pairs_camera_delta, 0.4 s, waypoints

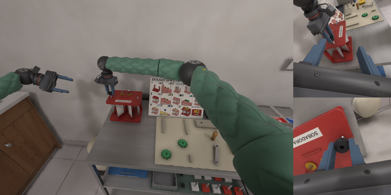R -249 -33 870, -1 81 58, -96 -16 21, 28. L -449 -69 721, 95 21 25, -11 93 -35, 65. Base. Camera 1568, 1 -81 -59

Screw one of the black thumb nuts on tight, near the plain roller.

R: position x=-1 y=+4 z=+1 rotation rx=+0.4 ry=+0.3 rz=-0.5 grip=-9 | L: position x=+0 y=+0 z=+0
